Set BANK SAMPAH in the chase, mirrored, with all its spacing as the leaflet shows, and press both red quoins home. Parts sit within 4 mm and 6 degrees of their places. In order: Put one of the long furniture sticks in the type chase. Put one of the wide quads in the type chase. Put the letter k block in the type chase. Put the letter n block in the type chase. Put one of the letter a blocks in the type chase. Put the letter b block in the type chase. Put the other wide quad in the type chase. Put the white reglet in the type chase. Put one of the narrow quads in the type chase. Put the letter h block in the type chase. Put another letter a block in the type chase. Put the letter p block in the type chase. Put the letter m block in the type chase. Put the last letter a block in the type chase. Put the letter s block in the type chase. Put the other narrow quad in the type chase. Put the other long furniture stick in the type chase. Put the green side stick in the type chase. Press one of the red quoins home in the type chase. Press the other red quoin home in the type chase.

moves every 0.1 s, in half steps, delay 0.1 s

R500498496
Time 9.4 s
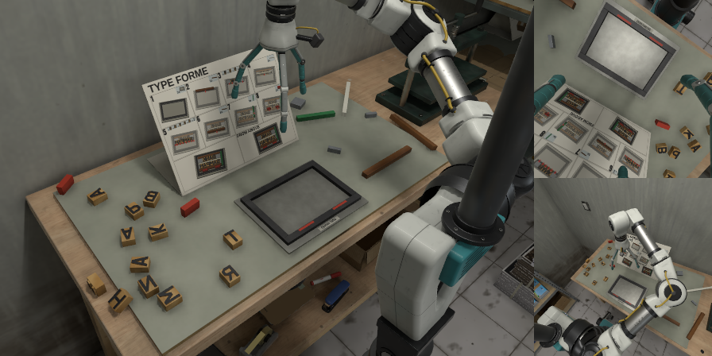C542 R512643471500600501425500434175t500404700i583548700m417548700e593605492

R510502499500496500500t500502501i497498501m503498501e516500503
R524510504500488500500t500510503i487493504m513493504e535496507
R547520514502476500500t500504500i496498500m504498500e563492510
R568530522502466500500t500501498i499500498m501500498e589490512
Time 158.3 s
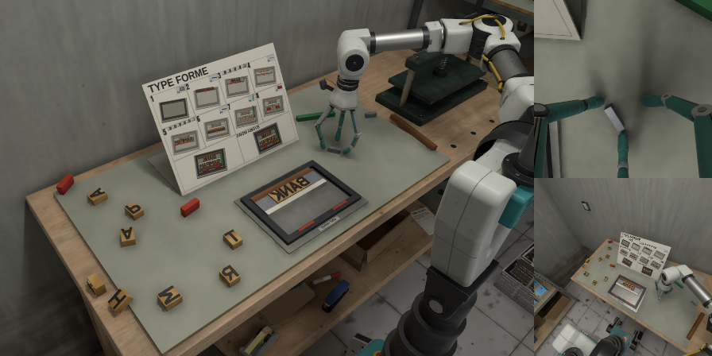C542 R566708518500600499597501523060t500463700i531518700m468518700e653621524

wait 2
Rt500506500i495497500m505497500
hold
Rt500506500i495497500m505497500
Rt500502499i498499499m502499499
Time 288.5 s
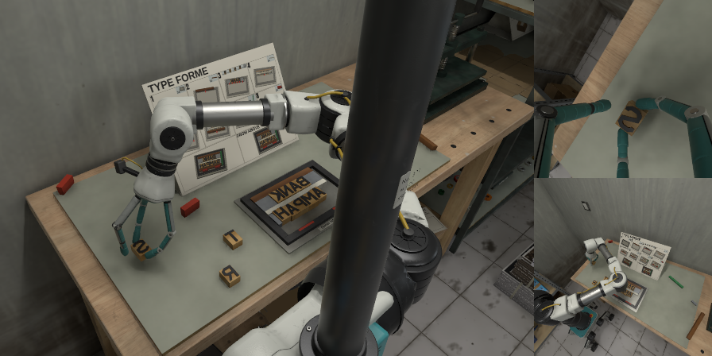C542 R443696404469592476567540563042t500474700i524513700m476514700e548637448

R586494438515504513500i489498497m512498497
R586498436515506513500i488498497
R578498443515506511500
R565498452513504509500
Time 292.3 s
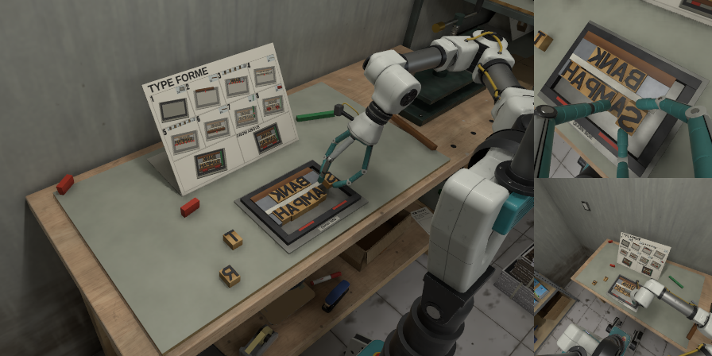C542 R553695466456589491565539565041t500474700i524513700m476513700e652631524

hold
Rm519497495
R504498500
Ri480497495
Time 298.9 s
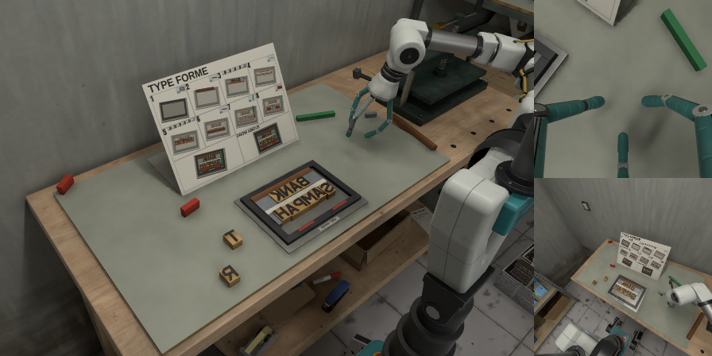C542 R581695523476596512569509571060t500464700i531518699m469518699e685632515

R547498597515502489500
R547500597515502489500
R549502597517502490500
R549502597517502490500
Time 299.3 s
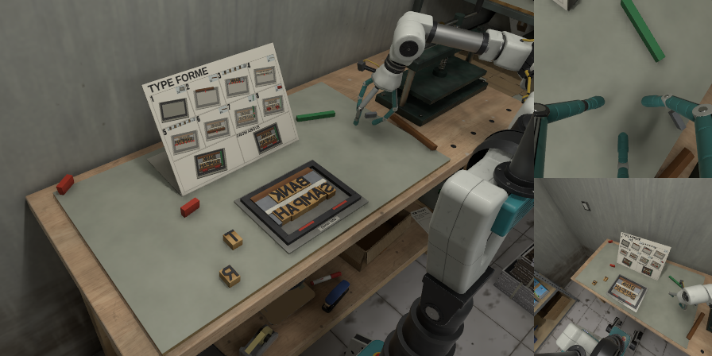C542 R590696540482596520570498571060t500464700i531518699m469518699e689632513

R548500593515502489500
R544498585513502489500
R539498572513500491500
R531498555511500493500
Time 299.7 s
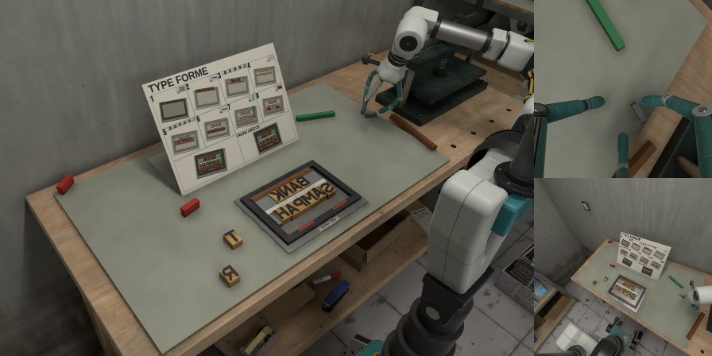C542 R598696556488595527571489570060t500464700i531518699m469518699e691632512

R522498540509500495500
R512498523
hold
hold
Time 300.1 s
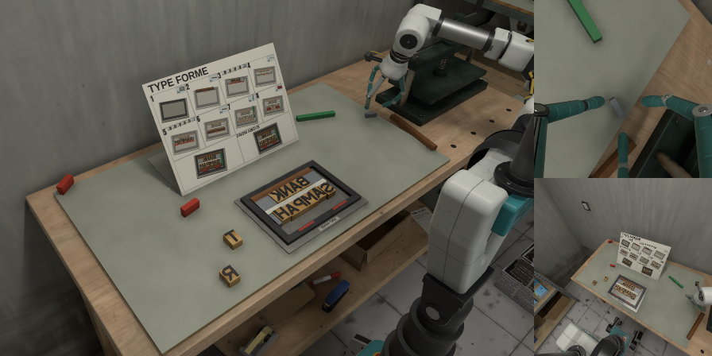C542 R602696563491595531570484570060t500464700i531518699m469518699e692633512

hold
R500502498
R500510502502502500500
R499520506
R499528512502500502500
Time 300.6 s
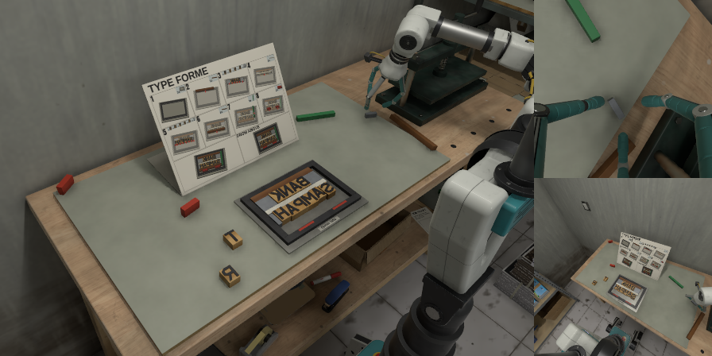C542 R602697564491594532570483569060t500464700i531518699m469518699e691633512

R499532512
R501534512
R499532508
R497528506
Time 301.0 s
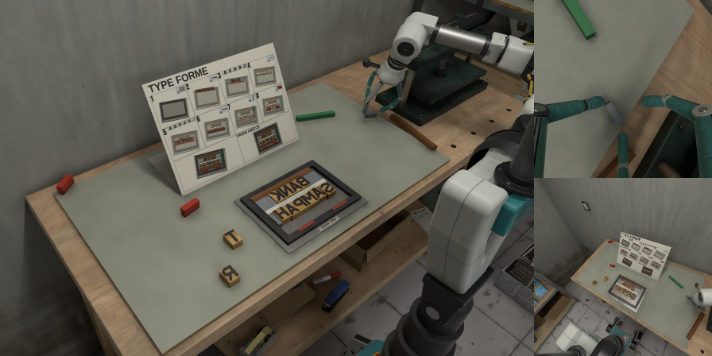C542 R602703567490594532570484569060t500464700i531518699m469518699e691634512

R498522502
R500514500e498498500
R500506498
hold
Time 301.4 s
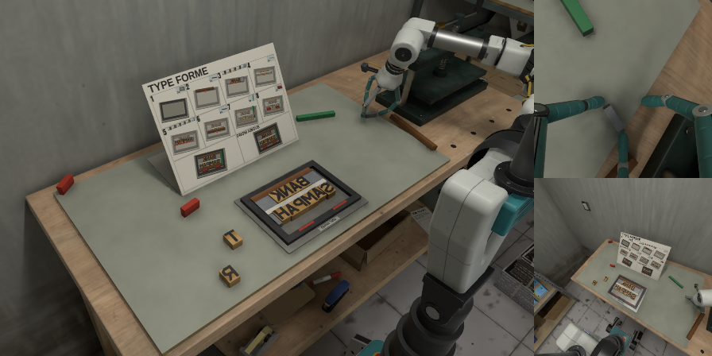C542 R602707568490594532570484569060t500464700i531518699m469518699e691635512

hold
hold
R500498498
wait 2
Rt500503500i498499500m502499500
Rt500505500i496498500m504498500
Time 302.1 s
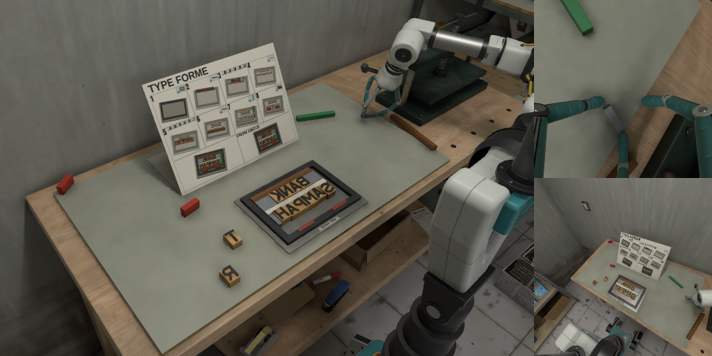C542 R602707568490594532570484569060t500464700i531518699m469518699e691634512

Rt500505500i496498500m504498500
Rt500505500i496498500m504498500
Rt500504500i496498500m504497500
Rt500503499
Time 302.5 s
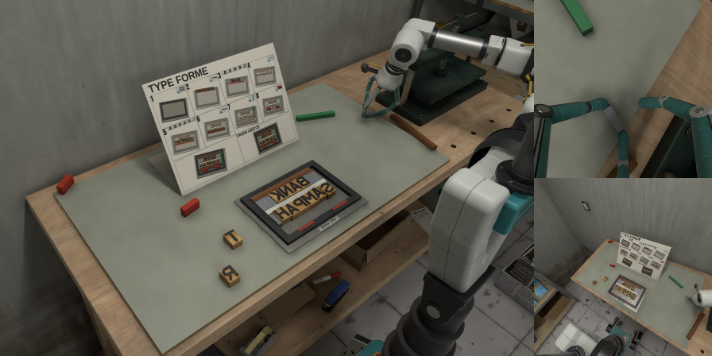C542 R602707568490594532570484569049t500470700i527516699m473516699e691634512

Rt500507498i492495498m508495498
hold
Rt500506499m508494498
Ri498499500m506492498
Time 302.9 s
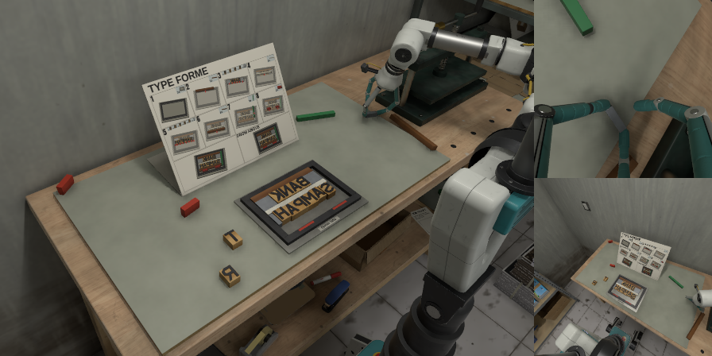C542 R602707568490594532570484569039t500473699i519511698m476516699e691634512

hold
Rt500504500i501501501m504493499
Rt500503500i503502501m502494499
Rt500503500i504502501
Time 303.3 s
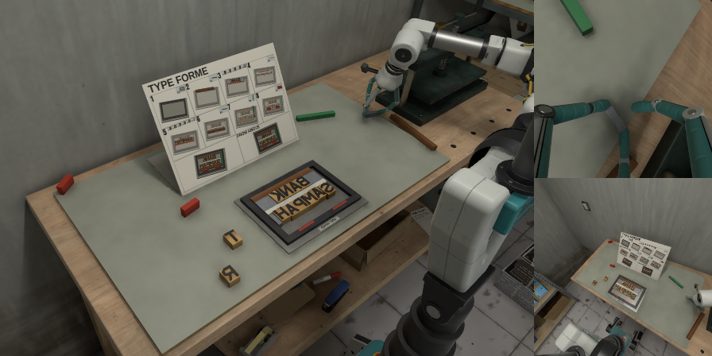C542 R602707568490594532570484569038t500473699i518510698m477516699e691634512

Rt500502499m501496499
Ri503501500
Ri502501500m501498499
Rt500505499i498499499m506495499
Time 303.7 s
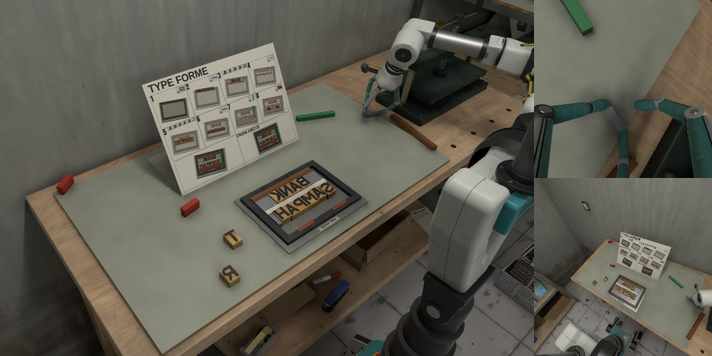C542 R602707568490594532570484569042t500472699i522512699m475515699e691634512

Rt500506499i495497499m508494498
Rt500506499i495497499m508494498
Rm507493498
Rt500505499i499500500m505493498
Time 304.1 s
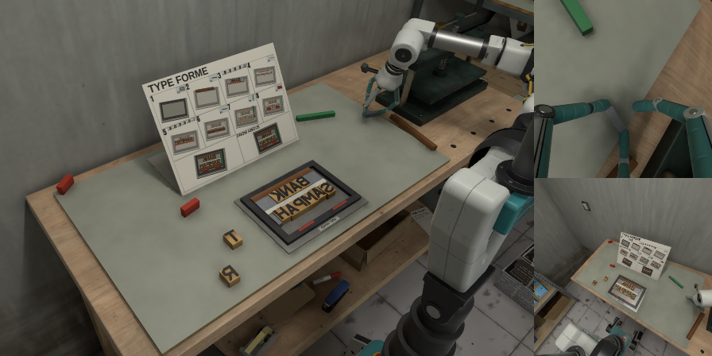C542 R602707568490594532570484569038t500473699i518510698m476516699e691634512

Rt500503500i502502501m503494499
Ri504502501m502495499
Rt500502500i504502501m501496500
R498494496500500498500i503502501m501497500
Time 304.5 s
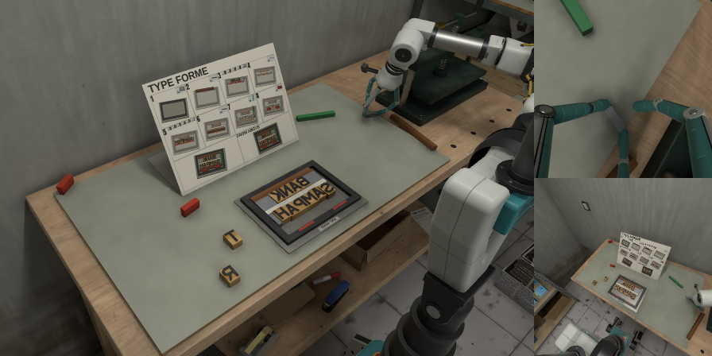C542 R602707568490594532570484569041t500472700i520512699m475515699e691634512

R498490498t500502500i503502501
R498488498i502501500m502498499
R498486498
R500486496
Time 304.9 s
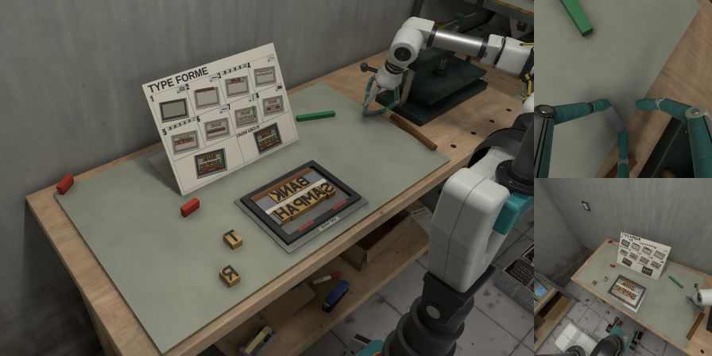C542 R602707568491594532570483569044t500472700i523514699m474515700e690634513

R498484496t500502499i499500500m503497499
R499478494t500503499i498499499m504496499
R497464488t500504499i497498499m505495499
R493450471500504500500t500506499i495497499m507494499
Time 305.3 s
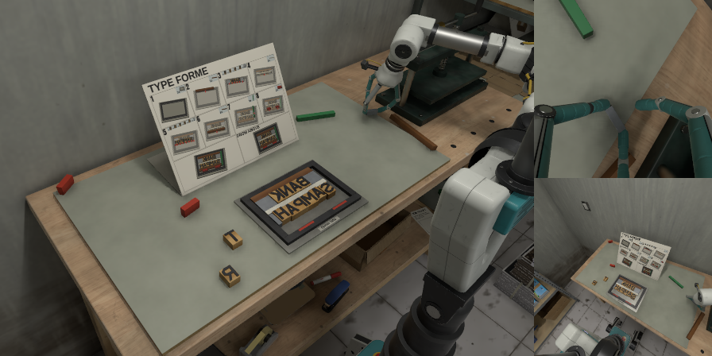C542 R601704567491594532570483569042t500472700i522513699m475515699e690634513

R483442446500512502500m508494498
R473450423498520504500t500505499i498499500m506494499
R463466406497528506500t500503499i502501500m503494499
R455482397497534506500t500502499i503502501m502495499
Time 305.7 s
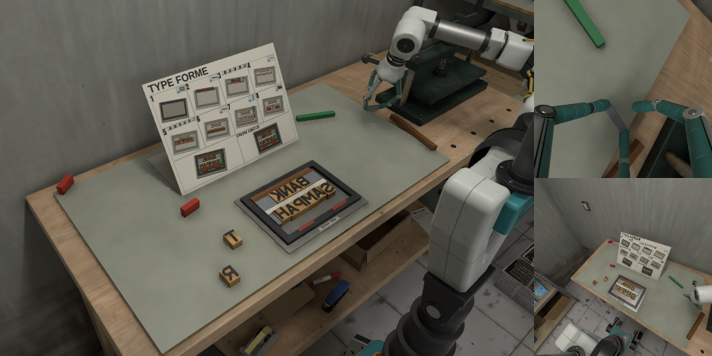C542 R599696559491594533575485564038t500473700i518511698m476516700e690632513

R452494393499538506500i504502501m501496499
R452498391499540508500t500502500e454492522
R452498391499540508500t500503500i501500500m503496499
R454496391499538508500t500505499i497498499m506494498
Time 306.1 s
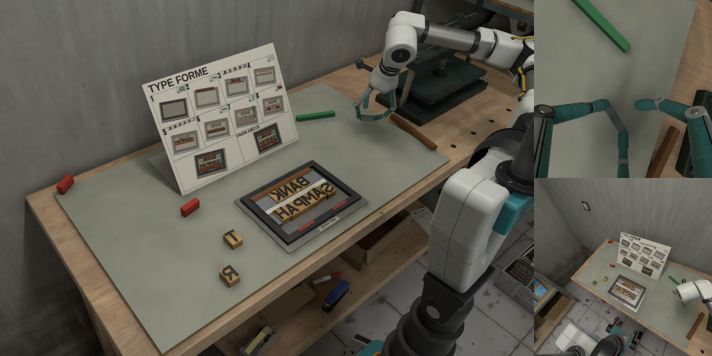C542 R591695541495594534588488547043t500472700i522513699m475515700e683631516

R454496389499538508500
R454496389501538508500t500504499i498499500m505495499
R454498389501540508500t500503499i501501500m504496499
R452498389501540506500i502502500m503496499
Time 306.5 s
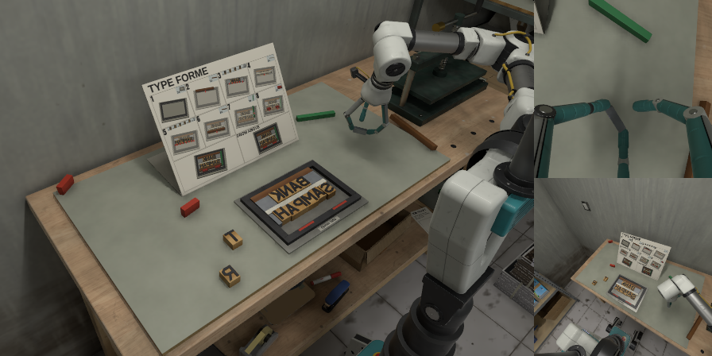C542 R583695523498594535596493526040t500473699i520511698m475515699e671630520

R452498389501540506500t500502500i503502501m502497500
R452496389503538506500t500503500i500500501m504495499e384482511
R452498389503538508500t500505499i496498499m507493498e381456501
R454498389503538508500i497498499m506494498e376428490
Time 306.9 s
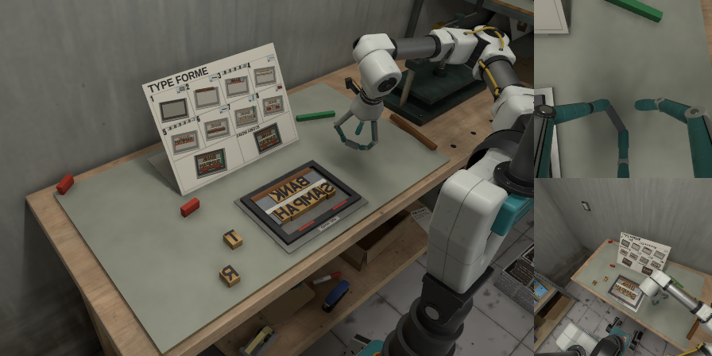C542 R575695506502593536600496504042t500473700i521513699m475515700e652629524

R454500389503538506500t500504499i500500499m504495499e371424482
R454498393503540506500t500502500i503501501m503496499e368424470
R454496393503540506500i503502501m502496499e369436462
R460498396503536506500t500501500i503501501m501497500e376438454
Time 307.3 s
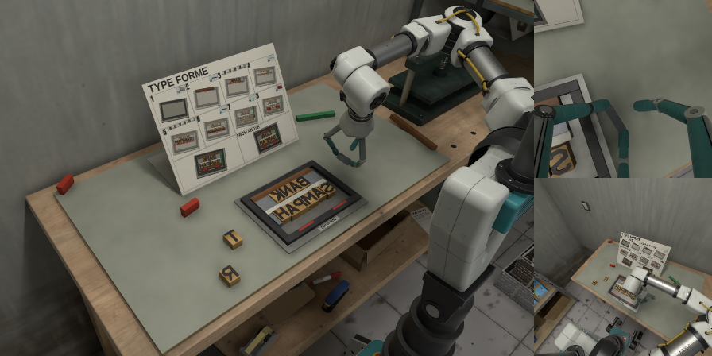C542 R567695488506592538598501482041t500472700i521512699m476515700e629616521

R462504408504532504500i502501500e392458454
R468504431504526504500m501498499
R481514450502518502500i501501500m502498499
R490512473t500502499i499500500m503497499
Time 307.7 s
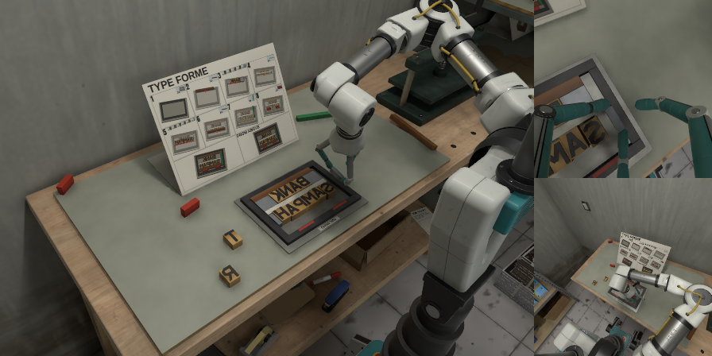C542 R561696473511592539593504465044t500472700i523513699m474515700e609608513

R497508488t500505499i496498500m506496499
Rt500506499i495497499m508495498
Rt500506499i496497499m508494498
Rt500504499i500500499m504494498
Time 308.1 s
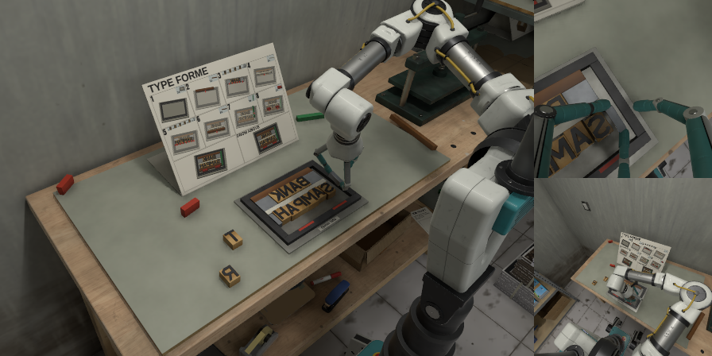C542 R561697471512592538592504462039t500473699i519511698m476516699e605609512

Rt500503499i502501500m502494499
Rt500501500i504502501m501495500
R498502496500502504500i503502501m501496500
R498506498499502506500
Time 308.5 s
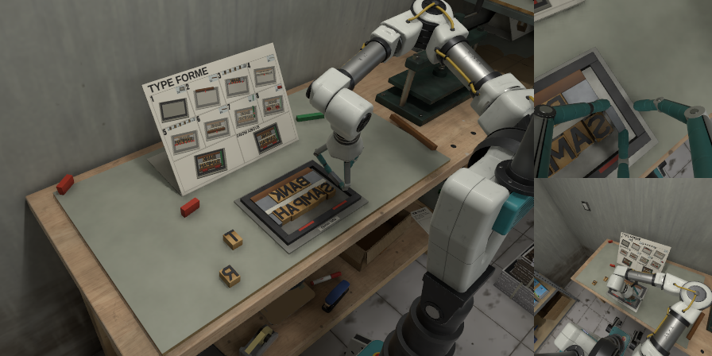C542 R561697471512592538592504462042t500472700i521512699m475515700e605609512

R498514498497502508500m502497499
R500518498495500508500
R500522498
R500522498498500504500m503497499
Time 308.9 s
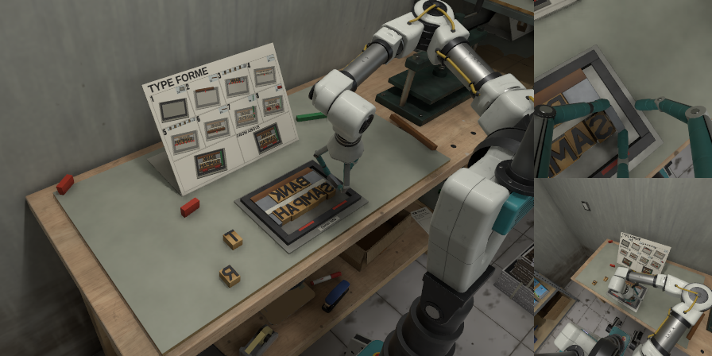C542 R560700471508593536592507461043t500472700i522513699m475515700e606610513

R498520498t500503499i499500500m504497499
R498516498
R498512496i499499500
R496510496m504495499
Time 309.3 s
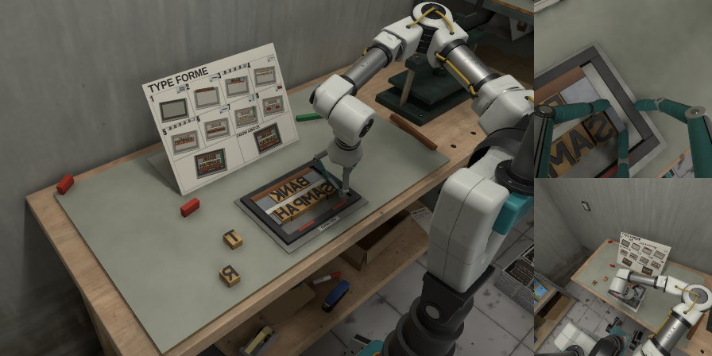C542 R560704472507593536592508461042t500473699i522513699m475515700e607613514

R493506493t500503500i499499500m505495499
R491502493m504495499
R491500491
R491500493t500502499i501501500m503496499
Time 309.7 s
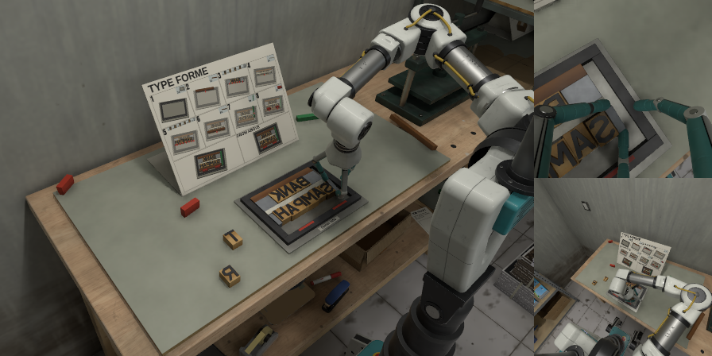C542 R559704471507593536592508461041t500473700i521512699m475515700e606613514

R493502493i502501500m502497499
Rt500501500
Rt500502500m502495499
Rt500504499i496498499m506492498
Rt500505499i495497499
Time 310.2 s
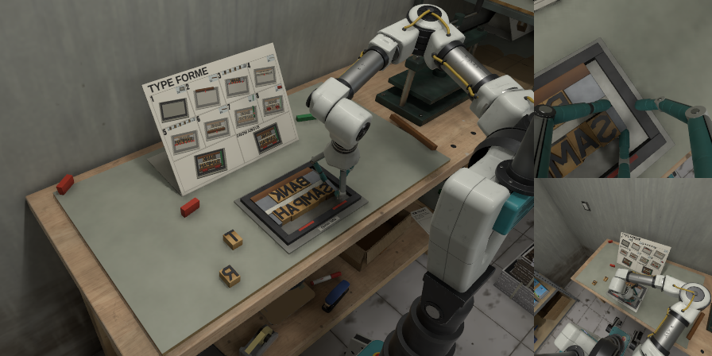C542 R558705471507593536592508461042t500473699i522513699m476516699e604614513

Rm506492498
Ri499500500m505492499
Rt500503500i502501501m503493499
Rt500501500i501501500m502496499
Rt500500499i500499500m500500499
Rt500499500i500500499m499500500
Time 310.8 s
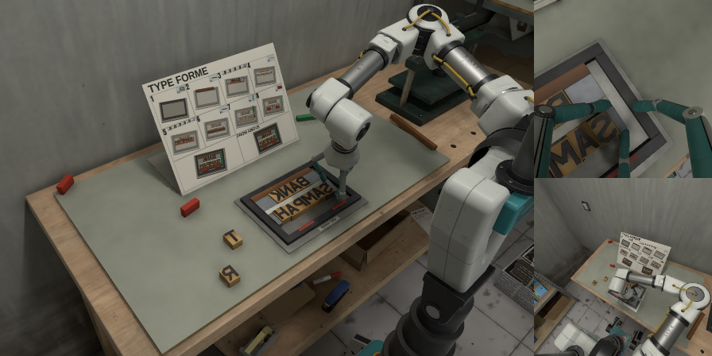C542 R558705471507593536592508461039t500473699i519511698m476517699e604614513

Rt500498500i501501500m498500500
R498500496t500497501i502501500m498500500
Rt500496500i503502500m498501500
Rt500491501i509505501m494502500
Rt500490501i509505501m495501500
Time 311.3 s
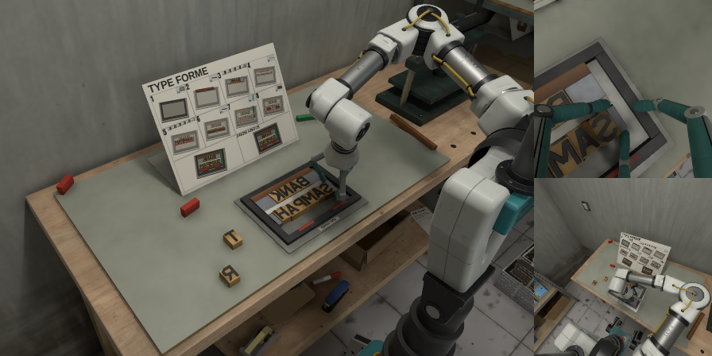C542 R558705470507593536592508461043t500472698i521512698m474518699e604614513

Rt500491501i507504501m497500500
Rt500494501m500499500
hold
Rt500500501
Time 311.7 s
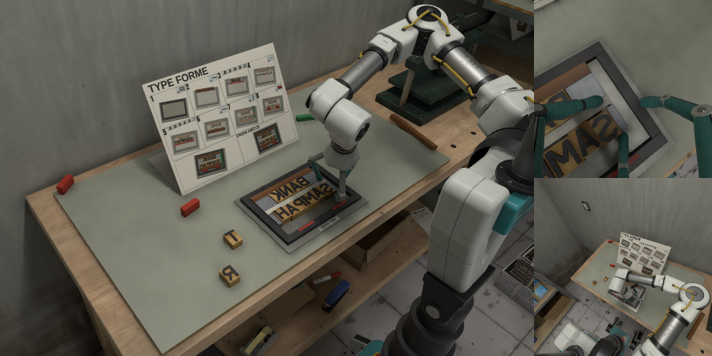C542 R558705470507593536592508461060t500461700i530517699m470518699e604614513

Rt500501500
Rt500501500
Rt500501500
Rt500501500
R500496498t500502500
R500480498
R500460498t500502500
R509436507498496502500
R522426518498490502500t500501500i499500500m501499500
